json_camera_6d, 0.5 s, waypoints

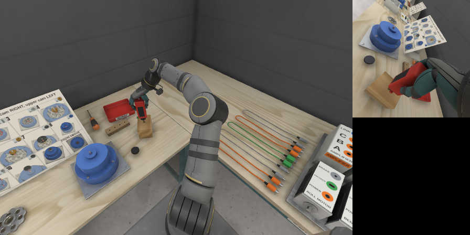R -170 -50 743, 1 70 71, -99 12 -11, 36, tips 13 15 104, 21 63 105, 6 64 105. Base. Camera 669, 0 -70 -71
{"arm": {"position": [-0.170, -0.050, 0.743], "rotation": [0.159, 0.705, -0.691, -0.987, 0.118, -0.108], "gripper": 0.036, "thumb": [0.013, 0.015, 0.104], "index": [0.021, 0.063, 0.105], "middle": [0.006, 0.064, 0.105]}, "base": [0.000, 0.000, 0.000]}

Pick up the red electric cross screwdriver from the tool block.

{"arm": {"position": [-0.171, -0.091, 0.701], "rotation": [0.151, 0.706, -0.692, -0.988, 0.106, -0.108], "gripper": 0.021, "thumb": [0.017, 0.050, 0.091], "index": [0.019, 0.045, 0.100], "middle": [0.005, 0.046, 0.099]}, "base": [0.000, 0.000, 0.000]}
